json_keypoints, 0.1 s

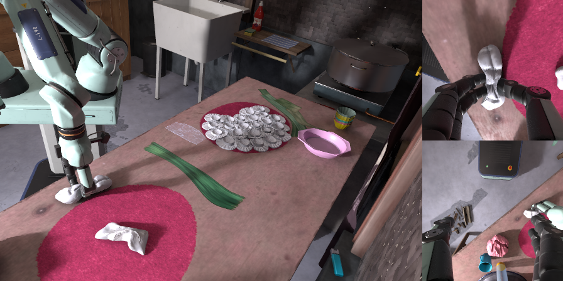R 530 -50 1067, 0 0 -100, 0 100 0, 152, tips 0 -92 177, 15 90 178, -15 90 178. L 551 198 826, 0 0 -100, 88 48 0, 20, tips 0 20 175, 15 -21 177, -15 -22 177. Camera 1201 385 1462, -79 18 -59, 15 98 11
{"right": {"points": [530.1, -50.0, 1186.7, 530.3, -136.1, 1066.7, 530.0, 36.2, 1066.7], "thumb": [0.0, -91.8, 176.7], "index": [15.2, 90.1, 178.2], "middle": [-15.2, 90.1, 178.2]}, "left": {"points": [550.4, 197.9, 946.2, 568.1, 207.5, 826.3, 533.4, 188.5, 826.2], "thumb": [0.0, 20.4, 175.0], "index": [15.2, -21.4, 176.6], "middle": [-15.2, -21.9, 176.9]}}

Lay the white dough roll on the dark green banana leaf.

{"left": {"points": [550.6, 198.0, 946.0, 560.3, 203.2, 826.0, 541.4, 192.9, 826.0], "thumb": [0.0, 14.8, 174.2], "index": [15.2, -16.0, 176.1], "middle": [-15.2, -16.1, 176.2]}}
